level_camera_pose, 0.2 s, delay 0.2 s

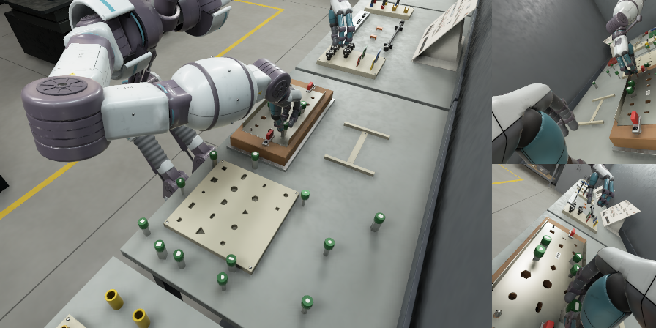R 118 624 796, 4 100 2, 63 -4 77, 13, tips 22 41 153, 34 73 154, 9 76 154. L 357 539 1198, 7 91 -40, -15 41 90, 50, tips 21 -23 154, 30 -93 154, 6 -93 154. Base. Camera 1567, 0 71 70, 100 0 0
R530656449504600502563496577013t500500500i500500500m500500500 L589635550507591460485541590050t500500500i500500500m500500500 B500500500

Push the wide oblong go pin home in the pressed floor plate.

R530659449504600502563496577000t502516495i498491497m500492497 L589635550507591460485541590049
